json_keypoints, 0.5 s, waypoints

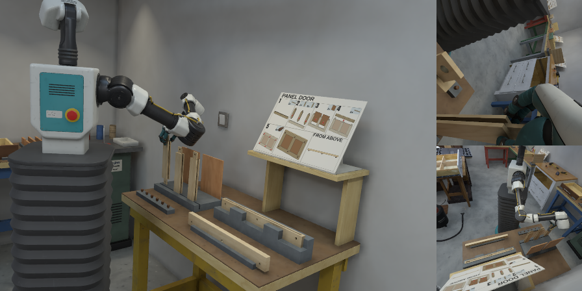R 433 -388 261, 44 23 -87, -47 88 0, 14, tips 16 32 124, 24 61 125, 6 61 125, -10 40 60, -21 40 54. Base. Camera -1401 -303 607, 97 -18 -19, -17 -98 8
{"arm": {"points": [379.9, -415.7, 364.9, 440.6, -402.9, 260.7, 424.4, -372.6, 260.7], "thumb": [15.5, 31.8, 124.2], "index": [23.8, 61.3, 125.2], "middle": [5.7, 61.0, 125.0], "ring": [-9.8, 39.8, 59.8], "little": [-21.3, 39.6, 54.3]}, "base": [0.0, 0.0, 0.000]}

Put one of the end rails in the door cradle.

{"arm": {"points": [401.2, -376.3, 510.7, 454.4, -388.2, 403.4, 453.3, -367.7, 402.5], "thumb": [16.5, 44.5, 120.3], "index": [22.7, 56.1, 123.6], "middle": [5.4, 54.5, 122.2], "ring": [-9.8, 40.8, 56.8], "little": [-21.3, 40.6, 52.3]}, "base": [0.1, 0.0, 0.000]}
